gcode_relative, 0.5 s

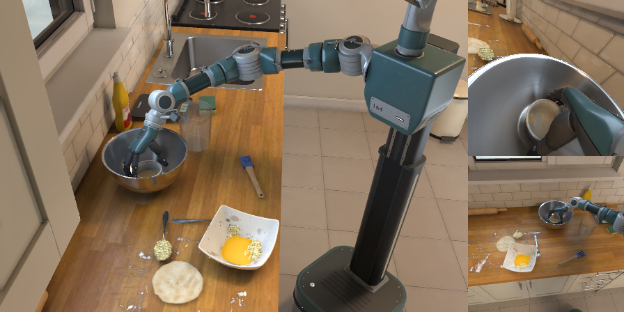R 668 -430 44, 1 27 -96, 100 1 1, 96, tips 16 -12 123, 21 105 124, 4 106 126, -13 106 122, -28 105 102. Camera 1181 588 986, -51 -60 -62, -77 63 2

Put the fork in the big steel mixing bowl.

G91 G1 X-0.6 Y3.7 Z55.2 A-0.6 B0.0 C1.2 S96.0
